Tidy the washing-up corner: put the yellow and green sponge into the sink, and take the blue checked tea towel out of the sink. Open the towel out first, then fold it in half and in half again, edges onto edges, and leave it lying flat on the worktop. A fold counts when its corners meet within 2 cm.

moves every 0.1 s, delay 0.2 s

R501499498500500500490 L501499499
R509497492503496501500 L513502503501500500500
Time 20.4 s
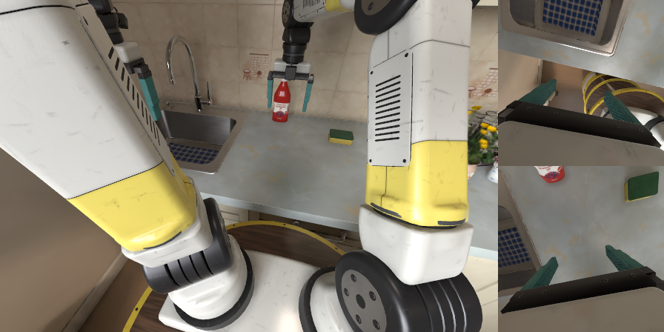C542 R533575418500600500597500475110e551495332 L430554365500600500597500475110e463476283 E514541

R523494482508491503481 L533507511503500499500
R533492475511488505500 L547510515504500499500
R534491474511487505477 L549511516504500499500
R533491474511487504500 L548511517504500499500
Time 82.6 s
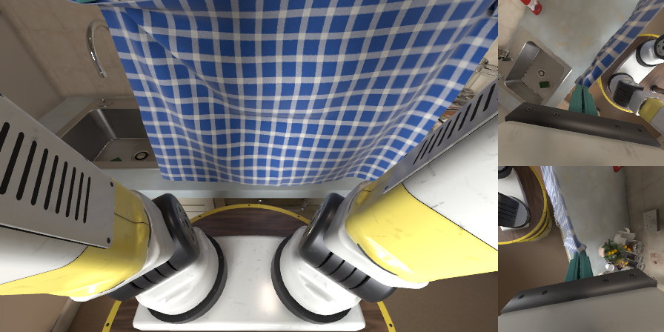C545 R593504340491594533502467594002e541476264 L444504341503598517542514410003e464479256 E500545

hold
hold
hold
hold
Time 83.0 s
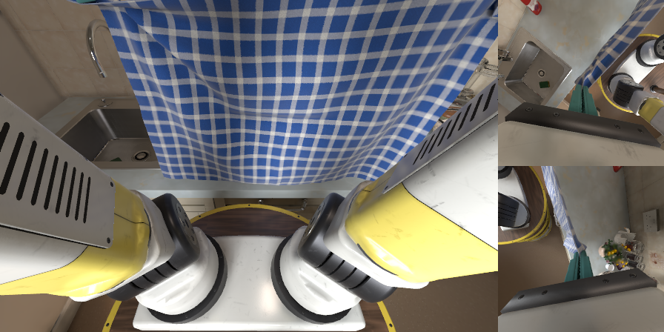C545 R593504340491594533502467594002e541476264 L444504341503598517542514410003e464479256 E500545

hold
hold
hold
hold
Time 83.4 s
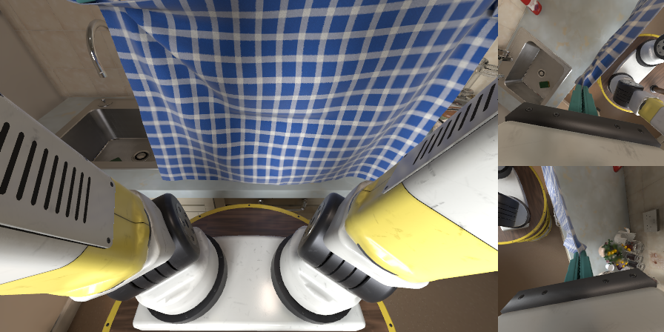C545 R593504340491594533502467594002e541476264 L444504341503598517542514410003e464479256 E500545

R500521495501500499500 L498521495501501500500e499505486
R499543493502500497500 L496543493502502500500e498509474
R499551493503501496500e480506478 L495550493
R499550499503501496500e483505484 L496549499502501501500
R499548510502501496500 L498548510502501501500
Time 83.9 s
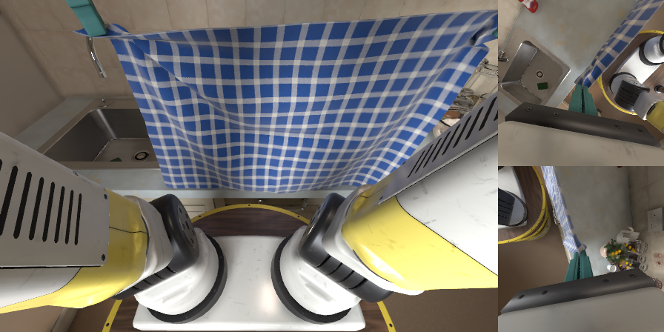C545 R593519339494593535502465594002e536478257 L443519340504598518541515410003e464481248 E500545

R500545519502501496500 L499545519502502501500
R500541528502501497500 L499541527502502500500
R500538533503500497500 L499538532502502500500
R500537535503500496500 L499537535502501500500
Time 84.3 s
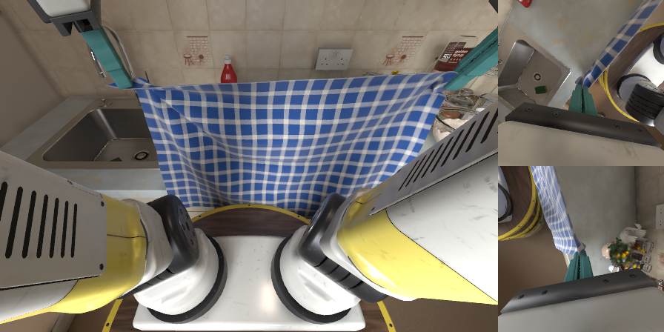C545 R593539347499592538501462592002e535478256 L442539347504598520539517409003e462481249 E500545

R501536535503501496500 L500536536503501501500
R500536535503501496500 L500536535503502501500
R500536535503501497500 L500536535503502500500
R500535535503501497500 L499536535
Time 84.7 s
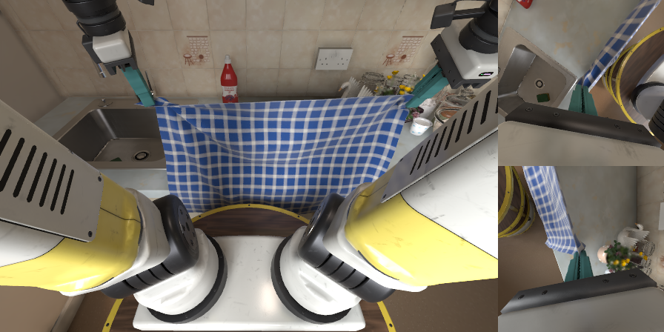C545 R593556363504591541499459591002e541476264 L442556363504597522536519409003e456477262 E500545

R501535536503501496500 L500535536503501500500
R501535537503501496500 L500535537503502501500
R501534537503500497500 L500534537
R500533539503500497500 L499533538502501500500
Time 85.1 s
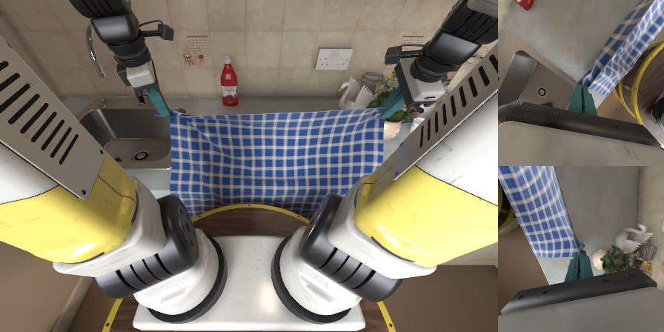C545 R594572379509589544499456590002e550475278 L443572379505597525534522409003e449475280 E500545

R500531541503501496500 L500531540503501500500
R501528542503501496500 L500529542503502500500
R501527543504501497500 L500528543503502501500
R500525545504501497500 L500526545503501501500
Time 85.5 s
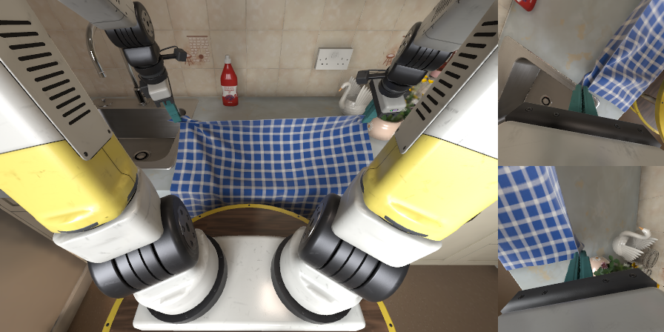C545 R594587396514587546497453588002e560477296 L443586396505596527532524408003e442477301 E500545

R500523545503500496500 L499524545503501500500
R501522546503500496500 L499522546
R501521546503501496500 L500521546502501500500
R501520546503501496500 L500521546503502500500
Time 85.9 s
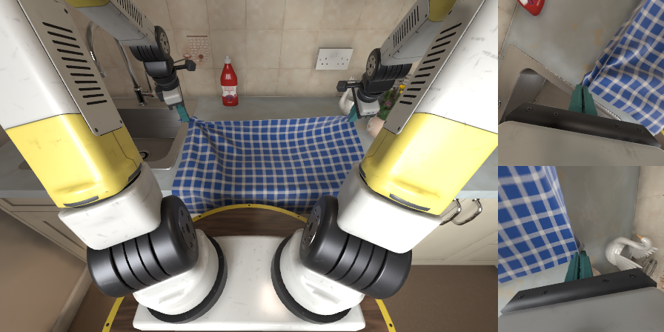C546 R594598416518585550495450587002e564483317 L443598415506596529531526408003e437484322 E500545

R501519546503501496500 L499521546503502501500
R501520546503501497500 L500521546503501501500
R501520546503501497500 L500520545503501500500
R501518541503500497500 L499518540502501500500
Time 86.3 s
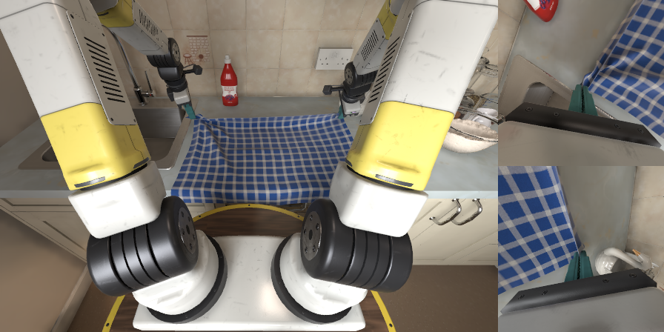C546 R594607437523582552494448585002e560493338 L443607436506595531528528408003e435495340 E500545

R500514534503500497500 L499515534502501500500
R500510525 L500511525
R500507517501500498500 L500508517
R501504508 L500504508501501501500
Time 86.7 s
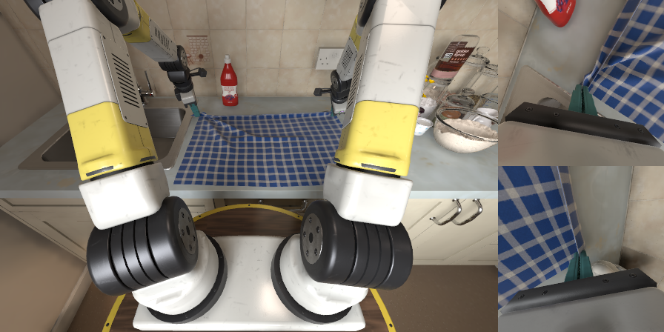C546 R595614452526580555493445583002e556502351 L443615451507594533527530409003e435506352 E500545

L500500502
L500499499501500500500
R500500499
hold
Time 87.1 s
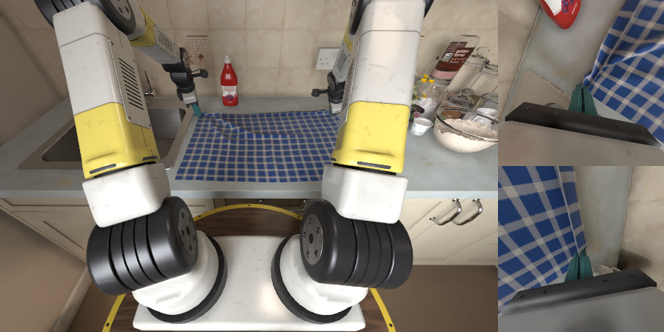C546 R595615455527579555492445583002e555504353 L443616454506594534526531409003e435507354 E500545

hold
hold
L500499499
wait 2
E500505
L500499499 E500519
E500530
E500528
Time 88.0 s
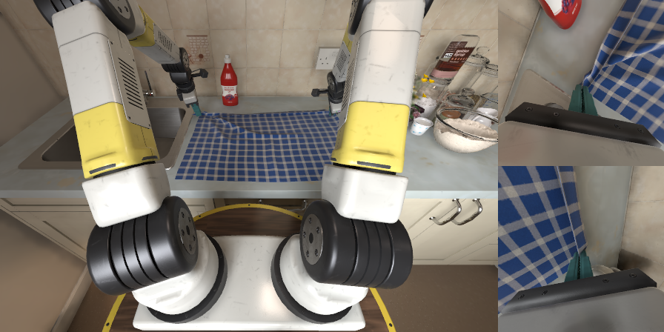C546 R595615455527579555492445583002e555504353 L443616454506594534526531409003e435507354 E500546

hold
hold
hold
hold
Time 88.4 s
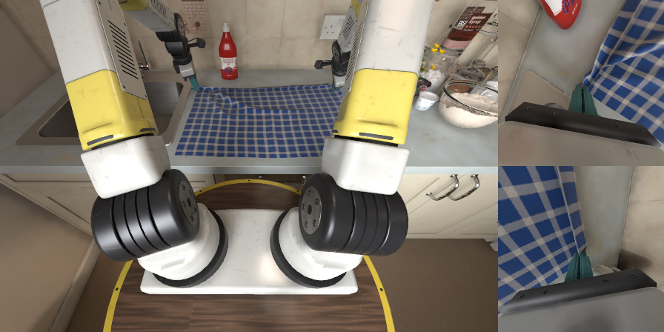C552 R595613457527579555492445583002e555502355 L443614456506594534526531409003e435505356 E500552

L500499499
hold
R500499499
R500489491 L501489491
R499476480 L501476480
R498467474499500500500 L501467474499499500500
R498464475498501501500 L501465475498497500500
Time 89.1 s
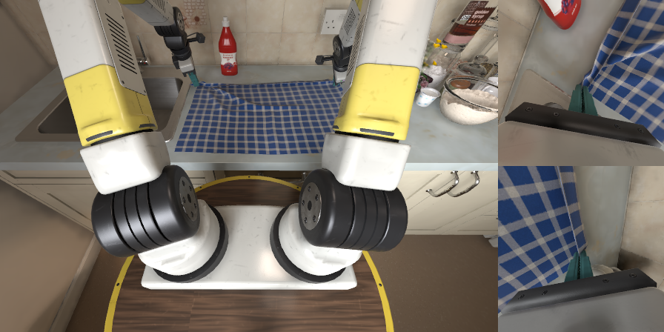C553 R595610454527579555492445583002e555498350 L444611453506594534526531409003e435501351 E500552

R499463480496501502500 L502464480497495499500
R499461485495500502500 L502462484497494499500
R500459490495500502500 L501460489497494500500
R500458495495500502500 L500459492496494500500
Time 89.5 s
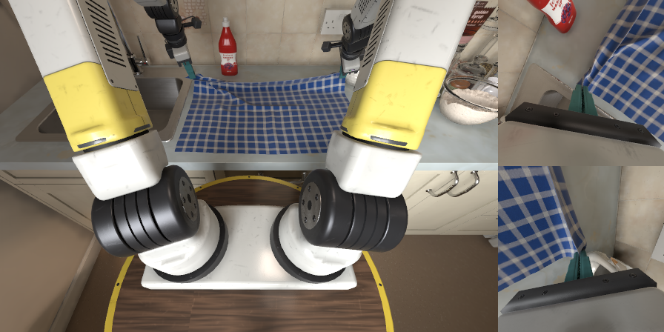C553 R594595445526582552493448585002e559488337 L444595444505595532532529410003e437491341 E500552

R501458497495500502500 L501459494496494499500
R501458495495500502500 L501459495497493499500
R502462487496500502500 L501462489497493499500
R503468477496500501500 L502466481497494499500
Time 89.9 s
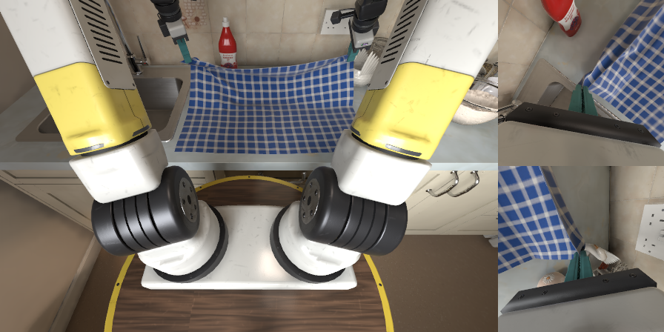C553 R594577443524586545495454589002e562485330 L444577441503596528540524412003e440487336 E500552

R503482467495500501500 L503479471497494499500
R504497461495500502500 L504495464497494499500
R505508459495500502500 L504507461496494499500
R504513459495500502500 L504514461496494500500
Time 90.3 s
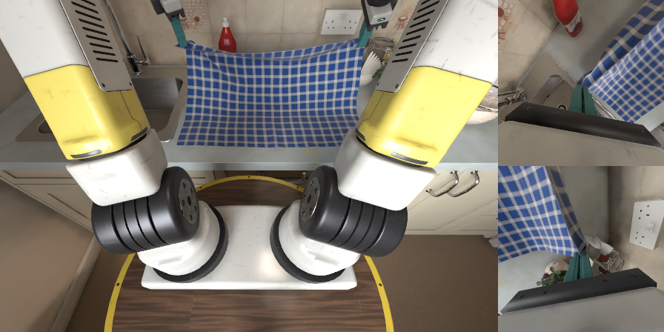C553 R595566432522589540496460592002e562481320 L445566432502597524549520415003e442482327 E500552

R503517461495501502500 L503518462497494500500
R503519462495500502500 L502519462497494499500
R503521462495500502500 L501521463496494499500
R502523463495500502500 L501523465496493499500
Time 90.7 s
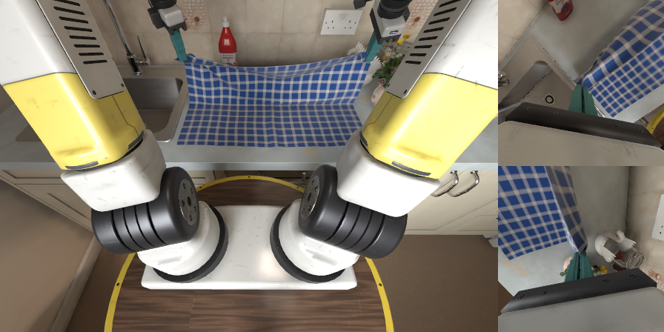C553 R597572415519592534497466594002e562478312 L447572415500598519557516419003e443478316 E500552

R501524465495500501500 L501524466497493499500
R501525465495500502500 L501524466497494499500
R501525465495501502500 L500524466497494499500
R502524465495501502500 L500524467497494499500
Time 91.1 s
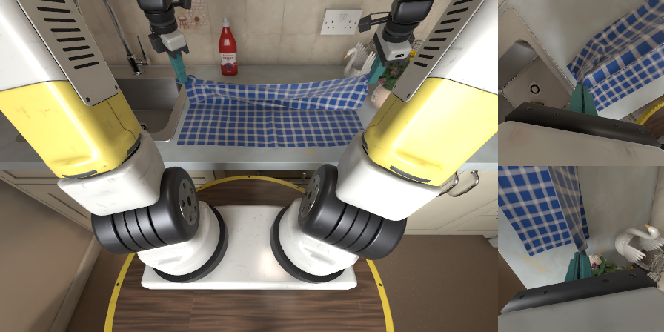C552 R598583400517595527498473596002e562477307 L447583400500599515565511425003e443476310 E500552

R501517476496500501500 L500517476498496500500
R500507489 L500506489499498500500
hold
hold
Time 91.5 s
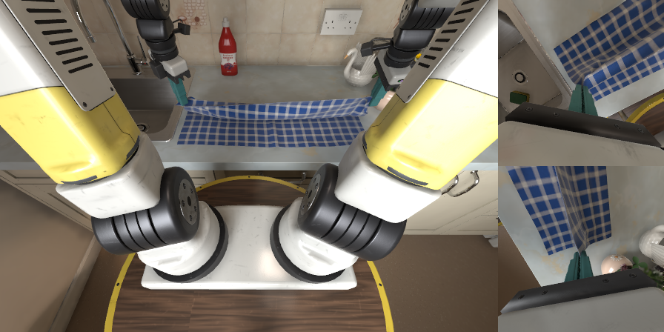C552 R598592388515597521499479598002e562476306 L448592389500599511570508429003e443475307 E500552

hold
L500500499
hold
hold
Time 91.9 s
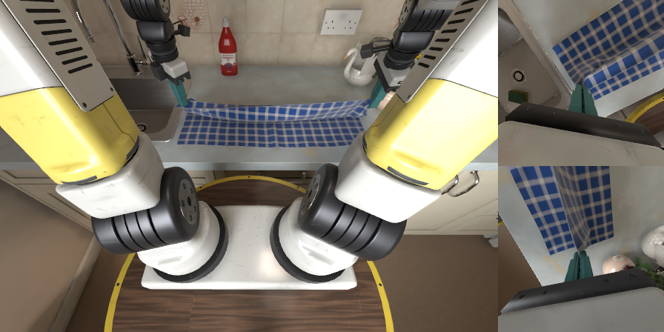C552 R598592388515597521499479598002e562476305 L448591389500599511570508429003e443475307 E500552

hold
hold
R500510492499500501500 L499510490498500500500
R500520484497500502500 L498520481497500500500
R500525481497500503500 L498524478496500500500
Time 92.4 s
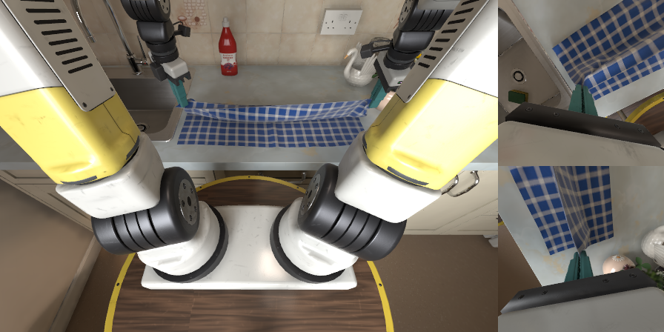C552 R598594387514597520499480598002e562477306 L448593387500600510570507429003e443475308 E500552

R499524481497500502500 L499524478496500500500
R499523483496500502500 L499525479497500500500
R499522484496500502500 L498525482497500500500
R500519487497500502500 L498522488497500500500
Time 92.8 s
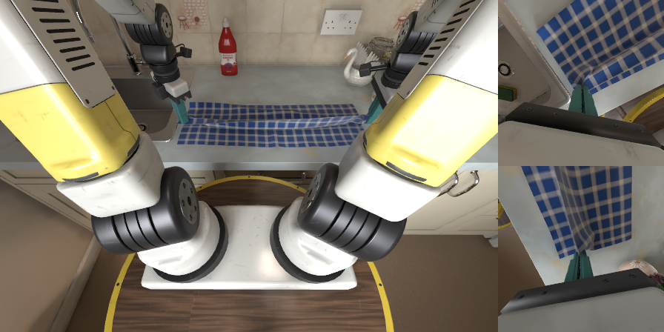C552 R598605379511598515500485599002e565478309 L447604378500600505570503429003e442476311 E500552

R500516490498500502500 L499518493498500500500
R500512492 L499514495498500500500
R500509494499500501500 L499511496
R500504496 L499506497
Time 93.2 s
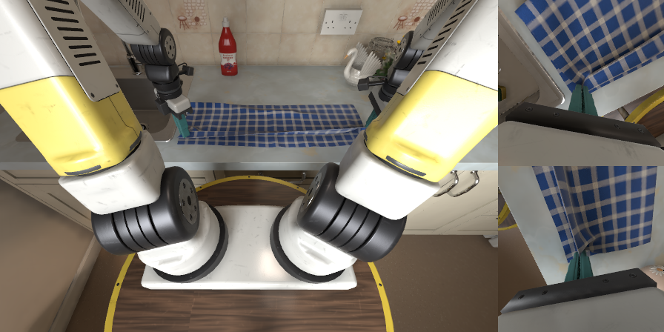C552 R598612375508599512500488599002e567480312 L447613375500600501570501429003e441478317 E500552

hold
hold
hold
R500501499500500500511 L499500500500500500512
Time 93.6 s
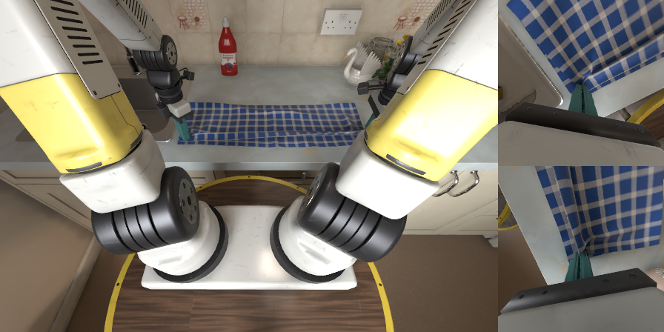C552 R598613374507599511500489599002e568480313 L447615374500600500570500429003e441479318 E500552

R500501498500500500525 L499500499500500500527
hold
R500500498500500499538 L499499499500499500540
R499501498 L499499499500499500540
R499498497500500500500 L500496499500500500527
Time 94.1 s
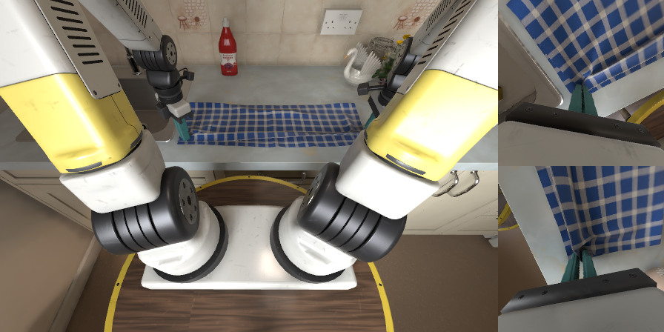C552 R598614374507599511500489599032e568480313 L446615374500600500570500429007e441479318 E500552

R500487492 L500484499
R501474488 L501471500500501500500
R499467493499502501500 L502466502500503500500
R496466502498503502500 L504468507500506500500
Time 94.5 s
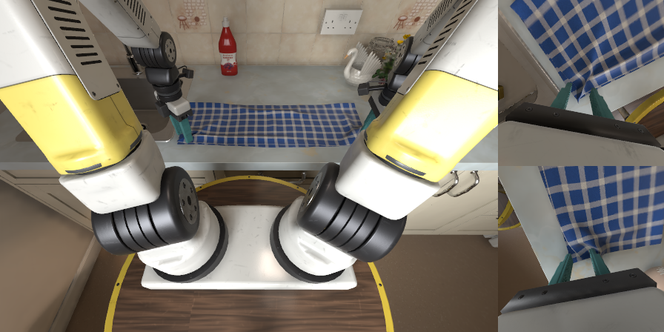C553 R598610371508599511500489599040e566478307 L446610374500600500570500429044e442477312 E500552

R492469513497504502500 L506472513500510500500
R489473521496506503500 L507474517500512500500
R488477525496507504500 L508476519499512500500
R488478526496506504500 L509477520500513500500
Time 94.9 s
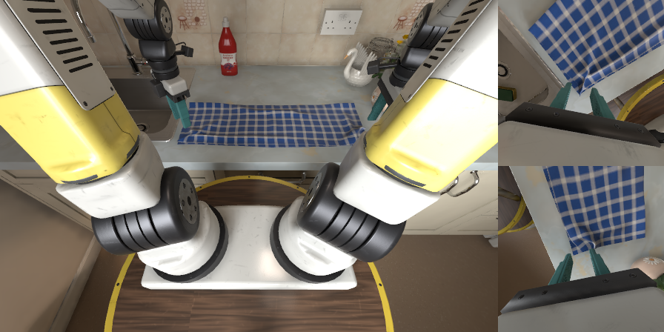C552 R596596375506600508505492600040e563476305 L448596379500600501562501421044e443475308 E500552

R487478525496506503500 L509477520500513500500
R487479523496506503500 L508478518500512500500
R492487514498504502500 L505487511500507500500
R497496504
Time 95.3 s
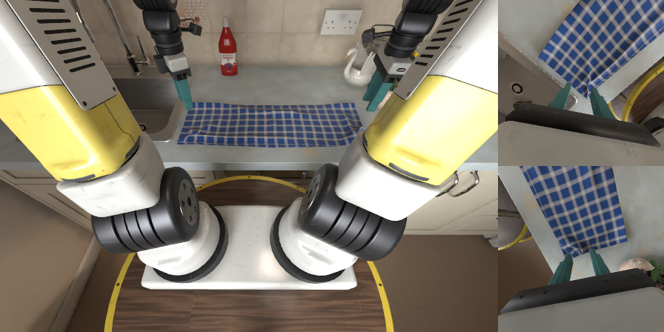C552 R590586386501600501515499599040e564478312 L452586388500600500545500411044e444476311 E500552

L500499499
R500499499
hold
hold
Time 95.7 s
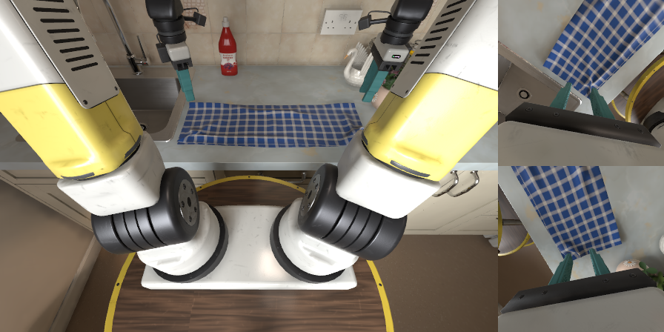C552 R589584388500600500518500598040e564479313 L453584390500600500542500409044e444476311 E500552

hold
R501500500
hold
R500499499
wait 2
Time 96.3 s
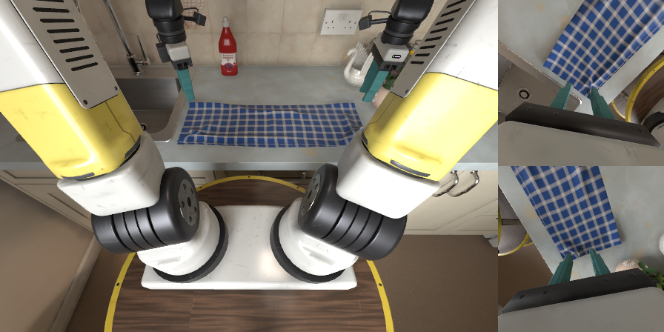C552 R589584389500600500518500598040e564479313 L453584390500600500542500409044e444476311 E500552

R507517494500496500503
R514536488500492500506
R517543486500490500500
R516541487500490500508
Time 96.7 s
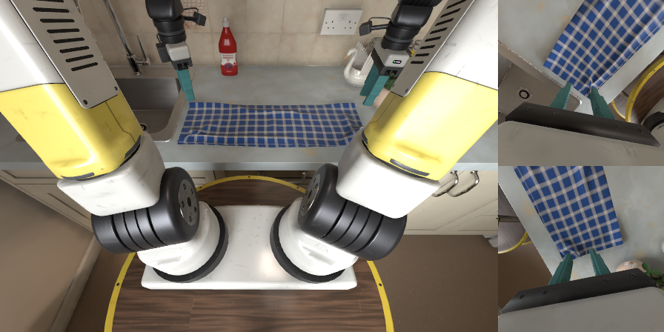C552 R592592386500600500512500599040e566480315 L453584390500600500542500409044e444476311 E500552

R511541489500493500500
R507539493501496500500
R503530496
R501520498500500499506
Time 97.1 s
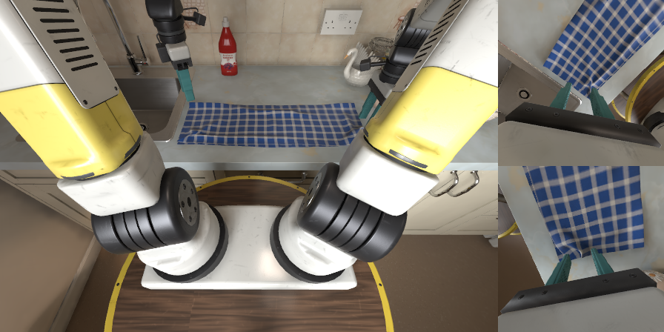C552 R598611382499600500501500600048e572484322 L453584390500600500542500409044e444476311 E500552

R499509497
R499502497500500500506
R500502496
R500501495500500500506
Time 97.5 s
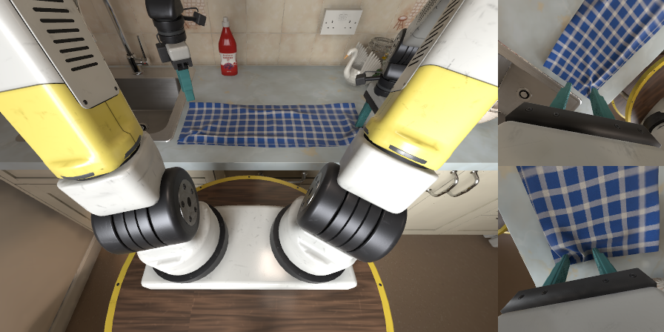C552 R598616382500600500501500600059e573486324 L453584390500600500542500409044e444476311 E500552

R500501494
R500502494500500500507
R500501494
R500501495
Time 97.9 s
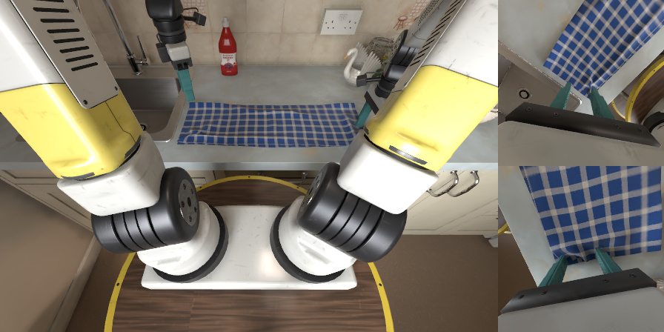C552 R598616380500600500500500600071e573485323 L453584390500600500542500409044e444476311 E500552

hold
R500501497
hold
hold
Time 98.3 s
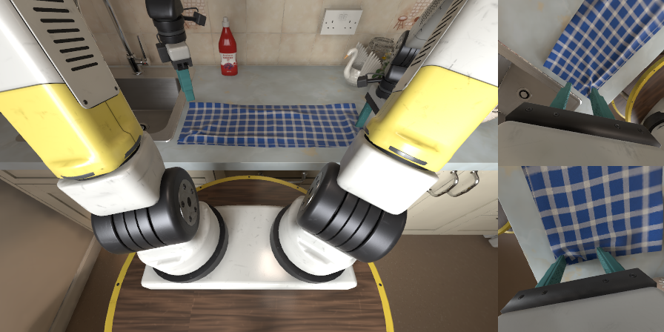C552 R598616379500600500500500600072e573485322 L453584390500600500542500409044e444476311 E500552

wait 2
R500483498500503500500
R498466499500507500496
R493461502500512500497
R486467505500516500495
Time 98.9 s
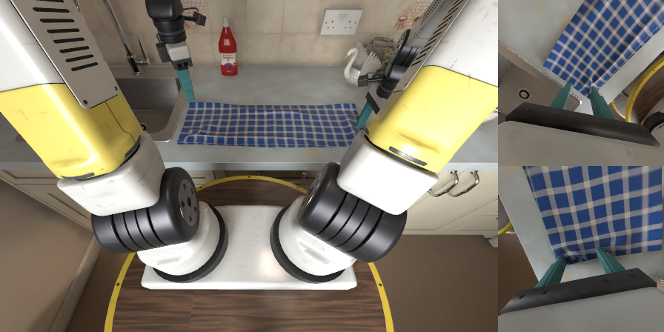C553 R598611379500600500504500600072e570482318 L453584390500600500542500409044e444476311 E500552

R478478510500518500500
R471489514499518500500 L502500498500499499503
R467496515499518500500 L514503496501493499500
R466498515500518501497 L528505493502487499505
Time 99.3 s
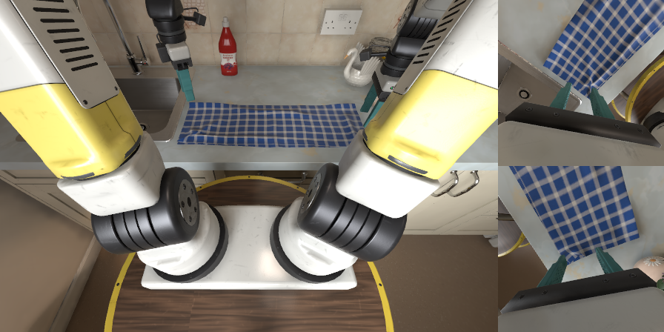C552 R591599383500600500528500596067e565480316 L453584390500600500542500409044e444476311 E500552

R466499515501518501500 L534506491503484499500
R466499515500518500500 L535506491503484498503
R466499515500518500500 L534506491502484498500
R467499516500518500500 L534505492502484498500
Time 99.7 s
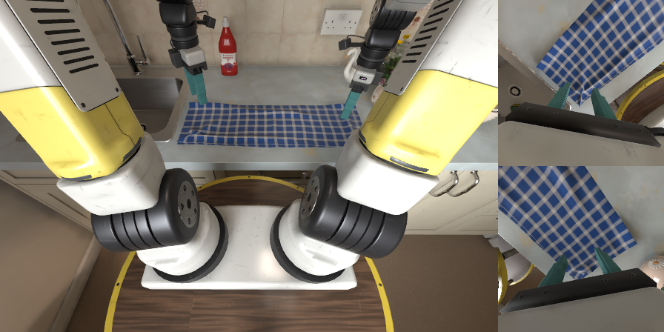C552 R576598390500600500553500585064e561480319 L465587387501600503559502419052e446475310 E500552

R467499515500518500500 L535506492502484498500
R466499515500518500496 L535506492502483498505
R466499515501518500500 L534506491502483498500
R467499515501517501500 L534506491503484498503
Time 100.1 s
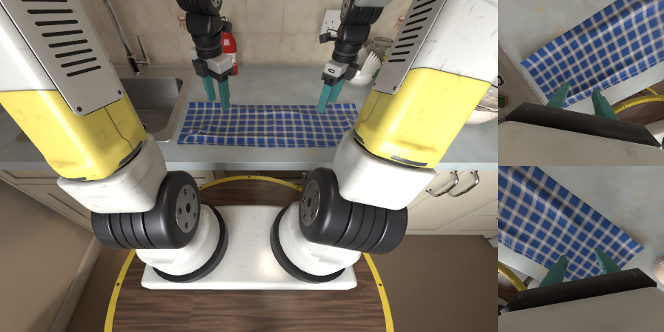C553 R562598397500600500574500567064e556481325 L481589384502600507577503436057e450475310 E500552

R467499515500517501500 L534506491503484498500
R467499515500518500500 L535506491502484498500
R467499515500518500500 L534506492502484498500
R467499515500518500500 L534506492502483498500
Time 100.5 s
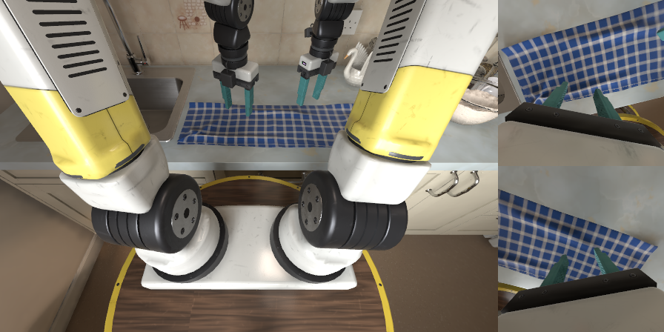C552 R547598404500600500589500545060e550483331 L496592380502599511591503458060e454475312 E500552

R466499515501518500500 L535506492503483498500
R466499515501518500500 L535506492503484498500
R467499515500518500500 L534506491502484498500
R469499514500516500500 L531506492502484499500
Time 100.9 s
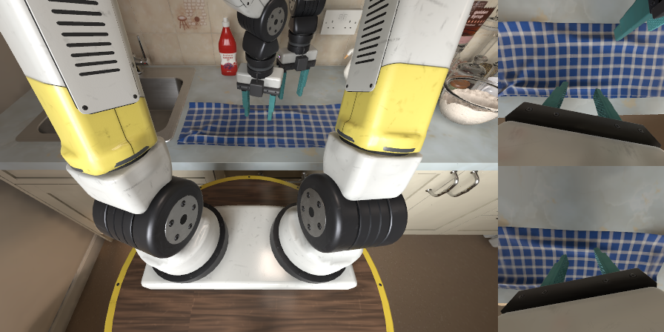C553 R532598411500600500598500519060e543485337 L511595377501599515598502482060e462476316 E500552

R480499508501510500500 L519503495501490499500
L507500497
hold
R500499499
